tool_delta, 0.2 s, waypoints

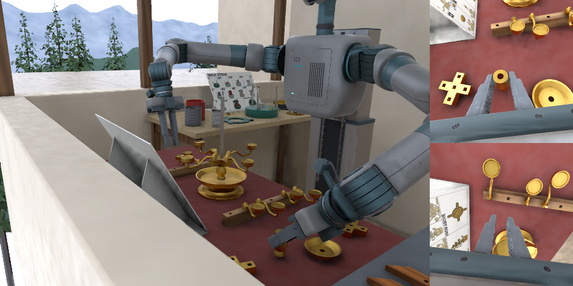R -152 326 1183, 17 96 -22, 81 0 59, 22. L 155 411 686, -42 71 57, 81 0 58, 33. Base. Camera 463, 0 26 96, 100 -1 0

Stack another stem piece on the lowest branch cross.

R550472523501502500500 L541503471500500499468 B500500500
